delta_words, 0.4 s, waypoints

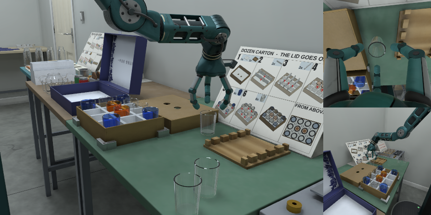R 153 259 936, 0 100 0, -4 0 -100, 74, tips 0 -45 152, 39 23 152, -39 23 152. Base. Camera 363, 0 28 96, 100 0 0

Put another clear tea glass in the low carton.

R left 2 down 34 near 2 open 1t500500500i501500500m500500500 B500500500
